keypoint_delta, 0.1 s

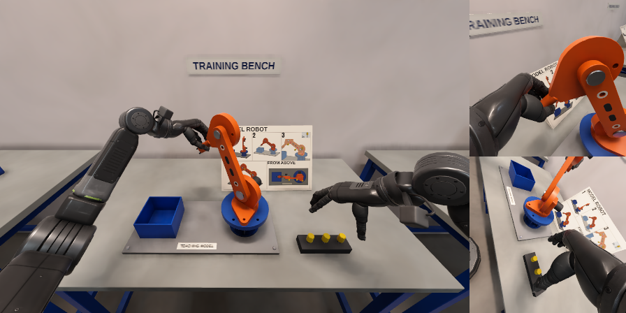R 259 377 282, 0 100 0, -70 0 71, 96, tips 15 -12 123, 21 106 124, 4 106 125, -13 107 122, -28 104 102. L -91 282 513, 59 81 3, -39 31 -87, 15, tips 15 -34 124, 21 -62 125, 5 -66 124, -12 -72 122, -29 -61 109. Base. Head 0 29. Camera 1369, 0 54 84, 100 0 0

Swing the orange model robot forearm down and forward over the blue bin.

R500500500500500500500500500t500500500r500500500l500500500 L482507494507493519493503495t504468485i499517494m499508497r500505499l504502499 B500500500
